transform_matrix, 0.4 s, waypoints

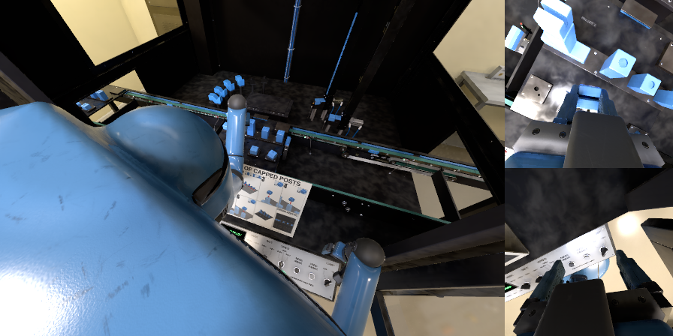R 407 -67 113, 8 3 -100, 26 -97 0, 94. L 488 650 261, 28 32 -91, 75 -66 0, 37. Base. Head 51 53. Camera 78 58 854, 38 47 -80, 77 -63 0
right matrix: 0.962 0.259 0.083 0.407 0.258 -0.966 0.025 -0.067 0.086 -0.003 -0.996 0.113; gripper: 0.094
left matrix: 0.596 0.754 0.275 0.488 0.684 -0.657 0.318 0.650 0.421 -0.001 -0.907 0.261; gripper: 0.037
base: 0.000 0.000 0.000
head: 0.884 0.923

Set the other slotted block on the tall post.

right matrix: 0.962 0.259 0.083 0.406 0.258 -0.966 0.025 -0.067 0.086 -0.003 -0.996 0.113
left matrix: 0.743 0.573 0.346 0.552 0.518 -0.819 0.246 0.666 0.425 -0.004 -0.905 0.304; gripper: 0.000
